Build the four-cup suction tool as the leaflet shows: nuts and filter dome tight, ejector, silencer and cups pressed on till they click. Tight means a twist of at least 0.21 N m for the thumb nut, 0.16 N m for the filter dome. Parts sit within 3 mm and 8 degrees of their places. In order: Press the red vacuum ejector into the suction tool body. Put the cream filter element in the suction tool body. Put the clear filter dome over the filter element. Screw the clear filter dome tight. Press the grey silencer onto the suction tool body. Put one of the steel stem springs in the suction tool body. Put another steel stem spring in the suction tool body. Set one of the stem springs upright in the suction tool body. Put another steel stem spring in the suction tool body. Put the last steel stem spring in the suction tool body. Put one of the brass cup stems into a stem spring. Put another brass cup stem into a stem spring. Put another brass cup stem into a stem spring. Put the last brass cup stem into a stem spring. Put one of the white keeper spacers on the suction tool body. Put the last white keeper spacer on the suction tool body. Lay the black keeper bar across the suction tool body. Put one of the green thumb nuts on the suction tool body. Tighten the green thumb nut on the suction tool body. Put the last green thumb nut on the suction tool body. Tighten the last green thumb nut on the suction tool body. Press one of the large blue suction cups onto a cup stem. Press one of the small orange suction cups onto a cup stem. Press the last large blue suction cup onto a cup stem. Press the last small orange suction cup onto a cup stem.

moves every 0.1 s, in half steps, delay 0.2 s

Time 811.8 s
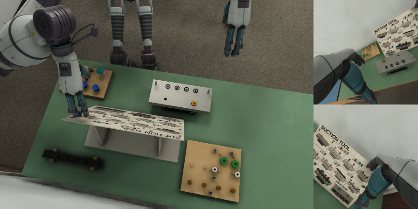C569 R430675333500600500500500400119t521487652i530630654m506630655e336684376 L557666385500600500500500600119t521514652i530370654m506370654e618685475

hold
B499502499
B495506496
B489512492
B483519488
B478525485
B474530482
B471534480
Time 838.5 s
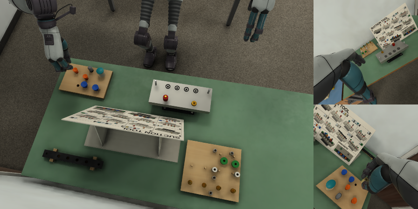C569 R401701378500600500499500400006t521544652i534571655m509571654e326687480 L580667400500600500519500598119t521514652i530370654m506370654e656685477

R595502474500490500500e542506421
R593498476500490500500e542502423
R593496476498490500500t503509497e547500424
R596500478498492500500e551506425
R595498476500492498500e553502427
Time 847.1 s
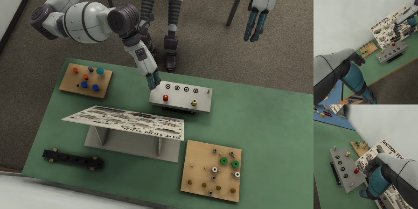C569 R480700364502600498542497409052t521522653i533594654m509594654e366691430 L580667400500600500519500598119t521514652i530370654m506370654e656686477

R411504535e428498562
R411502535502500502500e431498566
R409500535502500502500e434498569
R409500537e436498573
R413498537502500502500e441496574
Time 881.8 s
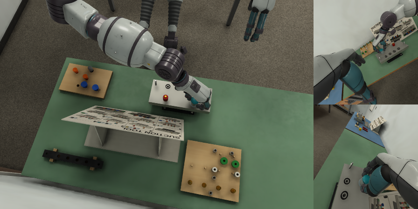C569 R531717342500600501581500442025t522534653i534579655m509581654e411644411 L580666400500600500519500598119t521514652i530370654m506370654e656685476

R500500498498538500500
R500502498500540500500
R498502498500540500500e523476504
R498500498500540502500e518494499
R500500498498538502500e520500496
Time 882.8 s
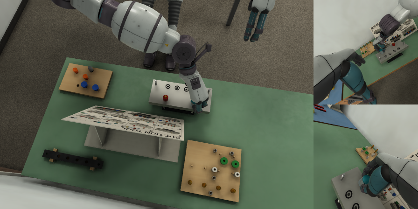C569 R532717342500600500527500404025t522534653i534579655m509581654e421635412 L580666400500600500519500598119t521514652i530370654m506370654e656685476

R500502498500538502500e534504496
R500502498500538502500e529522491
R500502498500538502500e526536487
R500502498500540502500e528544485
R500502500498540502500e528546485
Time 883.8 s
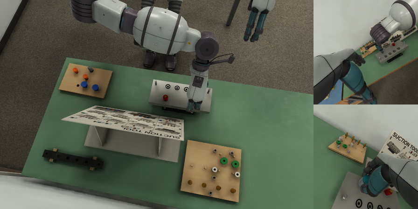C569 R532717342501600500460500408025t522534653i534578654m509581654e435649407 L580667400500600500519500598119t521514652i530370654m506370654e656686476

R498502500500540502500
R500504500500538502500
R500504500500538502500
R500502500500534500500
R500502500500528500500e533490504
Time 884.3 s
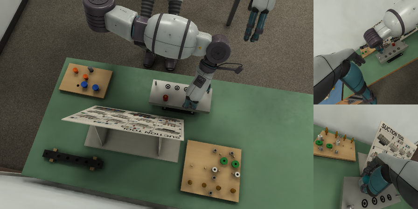C569 R532717342500600500432500427025t522534653i534578654m509581654e445657406 L580667400500600500519500598119t521514652i530370654m506370654e656685476

R500502500500520502500
R500502500500514502500
hold
R500502500500504500500
hold
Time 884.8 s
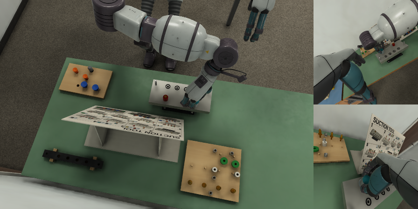C569 R532717342500600500419500442025t521534653i534578654m509581654e450656407 L580666400500600500519500598119t521514652i530370654m506370654e656685476

hold
Rt501513497i499494499m500496499
Rt500504499i500498499m500498499
Rt500499500i500501500m500501500
hold
Rt500499500i500501500m500501500
Rt500499500i500501500m500501500
Rt500497500i500503500m500503500
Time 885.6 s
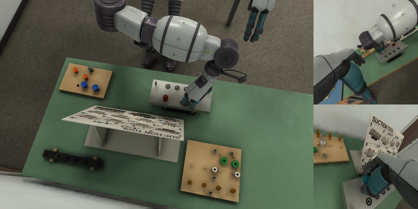C569 R532718342500600500418500443030t521531653i534580655m509583654e451656407 L579666400500600500519500598119t521514652i530370654m506370654e656686476

Rt500493500i499510500m500507500
Rt500494500
Rt500497500i500506500m500504500
hold
Rt500501500
hold
R498500498
R496498499500496500500
R496498499500486500500
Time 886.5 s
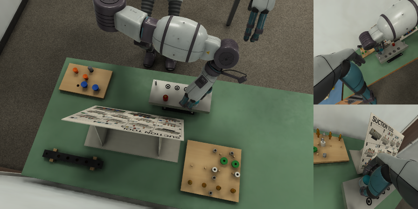C569 R532718342500600500418500443042t521527653i534589655m509589654e451656407 L579666400500600500519500598119t521514652i530370654m506370654e656685476

R498498500500472500500
R500500502500452500500e449486497
R498500500500436500500e428490497
R498500500500418498500e406516495
R498498498502408498500e394528498
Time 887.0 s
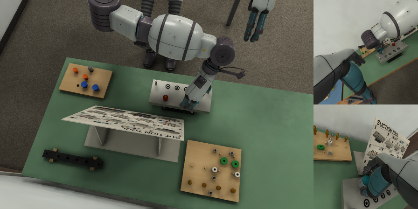C569 R531718342499600500434500425042t521527653i534589655m509589654e441654406 L580667400500600500519500598119t521514652i530370654m506370654e656686476

R498500498502402498500e392526502
R498502500500402498500e400522507
R500498500499402496500e406524509
R500498500501402496500e417532512
R498504500501406496500e436542508
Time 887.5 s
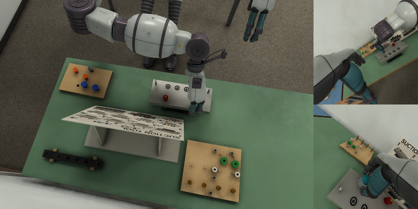C569 R531717342498600500508500400042t521527653i534589655m509589654e418659407 L579666400500600500519500598119t521514652i530370654m506370654e656685476

R499498496501414496500e454540507
R500500498501418496500e472546503
R500500498502420498500e490550500
R500500500502420498500e506544497
R502502502502422498500e523538494
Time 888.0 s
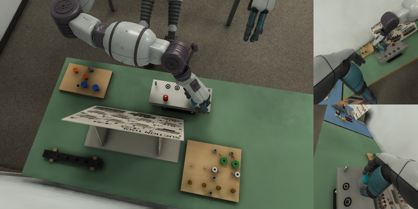C569 R531717342499600499576500434042t521527653i534589655m509589654e408669408 L579666400500600500519500598119t521514652i530370654m506370654e656686476

R502498500502422498500e539536491
R502498500502418500500e559538489
R502502500502412500500e581534487
R502500500504412499500e595504486
R502500500502416502500e598466490
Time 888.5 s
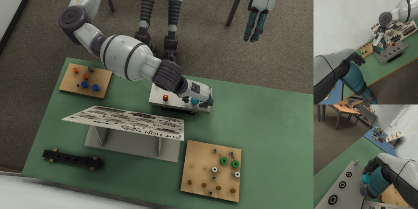C569 R531717342500600499600500498042t521527653i534589655m509589654e419678406 L579666400500600500519500598119t521514652i530370654m506370654e656685476

R502498500502430502500e591448495
R502496502500448502500e575458498
R500496502502468502500e551480503
hold
hold
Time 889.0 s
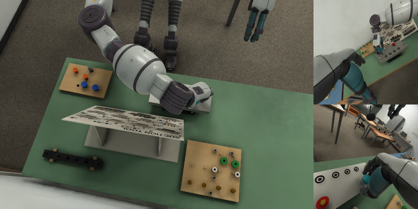C569 R531717342501600499584500555042t521527653i534589655m509589654e437671405 L580666400500600500519500598119t521514652i530370654m506370654e656685476

hold
hold
Rt500502500i500498500m500499500
Rt500505500i500495500m500496500
Rt500505500
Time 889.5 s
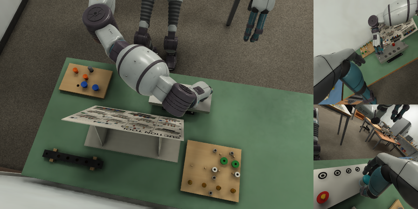C569 R531717342500600500582500557042t521527653i534589655m509589654e438671405 L579666400500600500519500598119t521514652i530370654m506370654e656686476

Rt500505500i500495500m500496500
Rt500504500i500495500m500496500
Rt500504500i500495500m500496501
Rt500504500i500495500m500496500
Rt500502500i499499500m500499500
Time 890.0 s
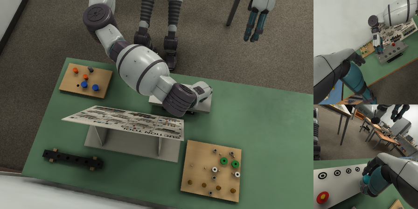C569 R531717342500600500582500557030t521533653i534582655m509584654e439671405 L579666400500600500519500598119t521514652i530370654m506370654e656686476

Rt501508498i499497499m500497498
Rt501514496i499494498m500495498
Rt501516495i499492497m500493497
Rt501516496i499491498m499492498
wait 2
R500500498500504500500m500492497
R500500498500510500500
R500500498500520500500
R500500498498526500500
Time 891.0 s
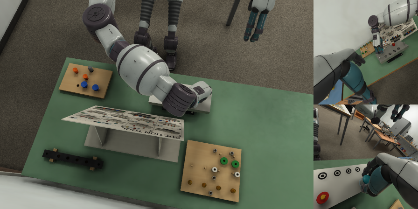C569 R531717342500600501583500556025t522535653i534580655m509582654e437671405 L580666400500600500519500598119t521514652i530370654m506370654e656686476

R498500498500532500500
R498502498500538500500e445492502
R500502498500540498500e444490504
R500502498498540498500e446488506
R500502498500540498500e450488505
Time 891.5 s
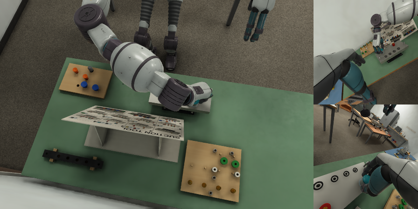C569 R531717342499600501594500533025t522535653i534580655m509582654e426670405 L580667400500600500519500598119t521514652i530370654m506370654e656686476

R500502498500540498500
R500502498500540500500
R500500498500540500500
R500500498500540498500
R500502498500540498500e469464510
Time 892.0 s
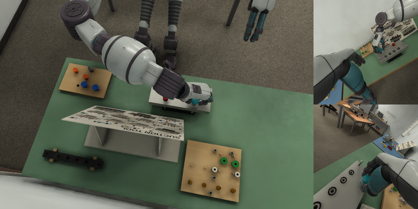C569 R531717342499600500600501500025t522535653i534579655m509582654e416666407 L579666400500600500519500598119t521514652i530370654m506370654e656686476

R500502498500538500500e478456510
R500502498498538500500e481452510
R500502498498540500500e487454508
R500502498500540500500e492450510
R499502496500540500500e498444511
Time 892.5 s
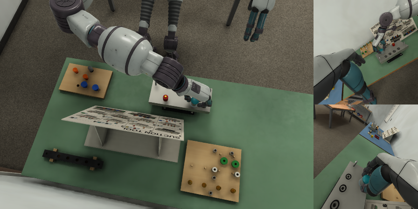C569 R531717342500600500594500466025t522535653i534579655m509582654e410655409 L580667400500600500519500598119t521514652i530370654m506370654e656686476

R500504498500540498500e502444512
R499502496498538500500
R499504496498538500500
R499502496498540500500
R499502496500540500500
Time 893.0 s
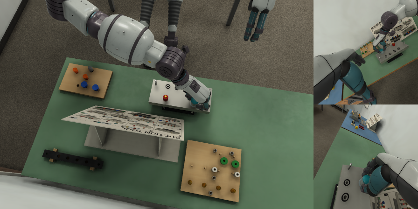C569 R532717342500600500578500437025t522535653i534579655m509582654e412642412 L579666401500600500519500598119t521514652i530370654m506370654e656686476

R499502496500540500500
R499504496500540502500e523472506
R499502496498540502500e520488500
R499504496498538502500e522494498
R499504496498538500500
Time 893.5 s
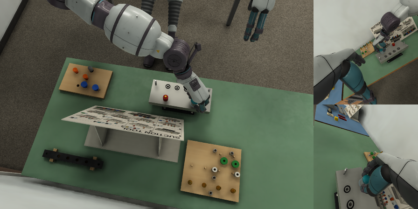C569 R532717342501600501552500414025t522534653i534579655m509581654e417634413 L580666400500600500519500598119t521514652i530370654m506370654e656685476

R499502496500540500500e526498497
R499502496500540502500e523514492
R499502496500540502500
R499502496498540502500
R499502496498540502500t500517495i499494498m500494498e533508494
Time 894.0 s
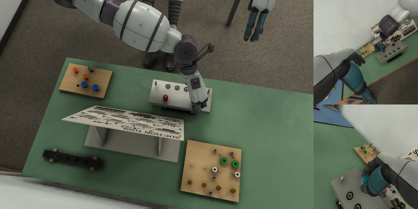C569 R532717342501600501521500402025t522534653i534579655m509581654e423634412 L580666400500600500519500598119t521514652i530370654m506370654e656685476

R499502496500540502500e528528489
R497502496500540502500e524540485
R497502496500538502500e528544485
R500502498500538502500e530542486
R498502498500540502500e530548486
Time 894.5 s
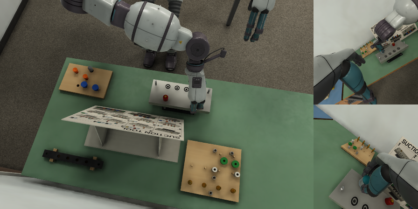C569 R532717342501600500486500401026t520534653i534578654m509581654e429640410 L580666400500600500519500598119t521514652i530370654m506370654e656685476

R500502498500540502500e534550485
R500504498500540502500e536552487 Le500500502
R498504498500540502500e537546491
R498504498500540502500t503517496e542534494
R498502498500540502500
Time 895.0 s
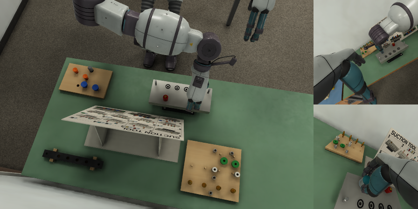C569 R532718342501600500454500411025t520534653i534578654m509581654e437652407 L579666400500600500519500598119t521514652i530370654m506370654e656685476

R498504500500540502500
R498504500500538502500t503518495
R498504500502534502500
R498504498502530502500
R498504500500522502500
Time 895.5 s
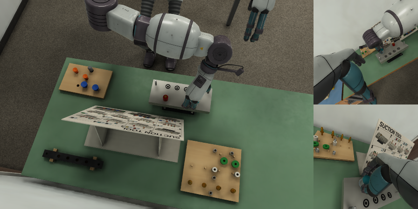C569 R532718342501600499428500431025t520534653i534578654m509581654e446656406 L580667400500600500519500598119t521514652i530370654m506370654e656685477

R498502500500514502500
R498504500502508502500
hold
hold
Rt502513497i499496499m499495499
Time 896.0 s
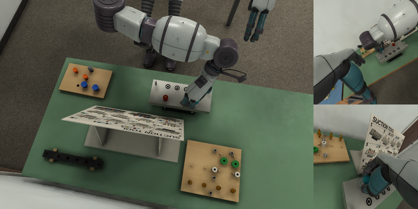C569 R532718342500600500418500442025t521534653i534578654m509582654e451657407 L580666400500600500519500598119t521514652i530370654m506370654e656685477

Rt501504499i500498499m500498499
Rt500499500i500501500m500501500
hold
Ri500501500m500501500
R498502500t500500499i500501500m500501500
Rt500498500i500504500m500503500
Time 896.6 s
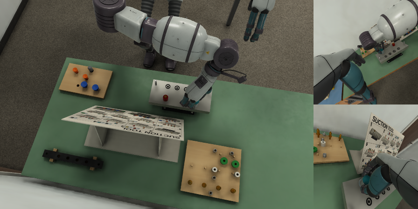C569 R532718342500600500418500443029t521532653i534580654m509583654e451657407 L579666400500600500519500598119t521514652i530370654m506370654e656685477

Rt500494500i500510500m500507500
Rt500493500m500506500
Rt500495500i499506500
Rt500499500
R500498500
R498498500500498500500
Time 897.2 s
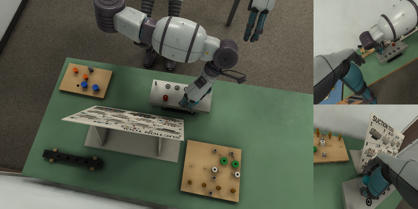C569 R531718342500600500418500442044t521525653i534589654m509589654e450657407 L579666400500600500519500598119t521514652i530370654m506370654e656685477

R498498498500488500500t500501500
R498500498500474500500
R500500500500456500500
R500500500500442498500e435486498
R500500500500426498500e416498497
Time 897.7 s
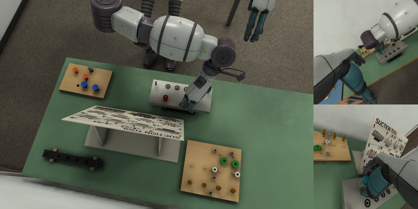C569 R531718341499600501429500430043t521526653i533589654m509590654e445656406 L580667400500600500519500598119t521514652i530370654m506370654e656685477

R498500500500416498500e404526496
R498504500500412498500e400538498
R498500498500412498500e405522506
R498498500502412498500e412518508
R498500502502410498500e418524509
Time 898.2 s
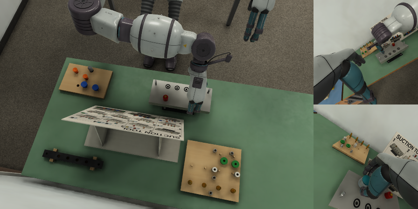C569 R531718341499600500491500400043t521526653i533589654m509590654e424659406 L579666400500600500519500598119t521514652i530370654m506370654e656685477

R498504500502410498500e428534509
R499498496501412496500e443532509
R500500498501416496500e460540505
R500502500501420496500e474544503
R500498498501422496500e492544501
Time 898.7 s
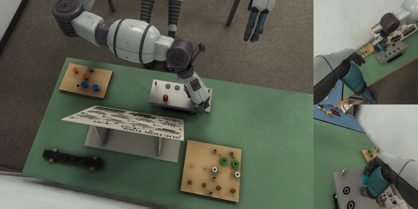C569 R531718342498600500562501422043t521526653i533589654m509590654e409666408 L579667400500600500519500598119t521514652i530370654m506370654e656686476

R500500498502422498500
R500500498502422498500
R500504500502422500500
R500502500502420500500e559528489
R502500502502416500500e577510486
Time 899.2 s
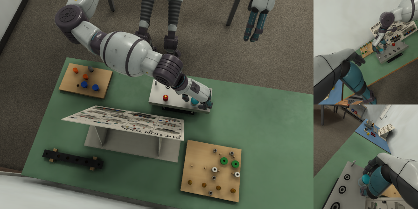C569 R531718341500600499597500477043t521526653i533589654m509590654e412677407 L579667400500600500519500598119t521514652i530370654m506370654e656685477

R502502502502414500500e589484485
R504502501502420502500e593460489
R504500499502432502500e590446493
R502498500502450502500e577464498
R500498500502466502500e559484501
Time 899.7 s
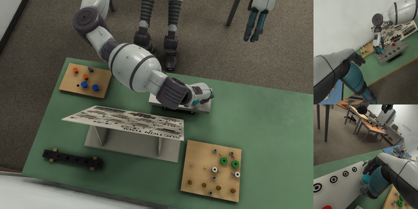C569 R531718342501600499590500544043t521526653i533589654m509590654e432673405 L580667400500600500519500598119t521514652i530370654m506370654e656685476

R500500500500482502500
R500502500500494502500
hold
hold
Rt500502500i500499500m500499500
